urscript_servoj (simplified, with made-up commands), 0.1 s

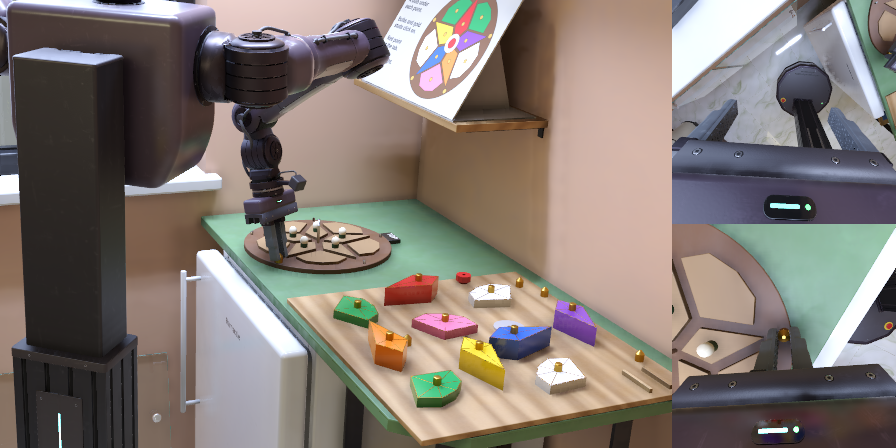R joints 93 21 -125 96 -70 0 95, 421 -158 31, -8 -23 -97, -94 34 -1, 14. L joints -8 139 43 124 -77 54 154, 358 218 415, 0 0 -100, 0 -100 0, 110. Torso joints 842. Base. Camera -1447 -763 755, 92 24 -32, 27 -96 5
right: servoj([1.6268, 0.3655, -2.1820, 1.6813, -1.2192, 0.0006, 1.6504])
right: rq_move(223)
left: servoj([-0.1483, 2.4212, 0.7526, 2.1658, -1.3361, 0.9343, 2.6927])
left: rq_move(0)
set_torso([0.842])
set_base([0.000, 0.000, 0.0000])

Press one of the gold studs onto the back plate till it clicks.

right: servoj([1.6271, 0.3660, -2.1809, 1.6857, -1.2212, -0.0002, 1.6538])
right: rq_move(193)
left: servoj([-0.1477, 2.4203, 0.7529, 2.1670, -1.3362, 0.9343, 2.6934])
set_base([0.000, 0.000, 0.0001])
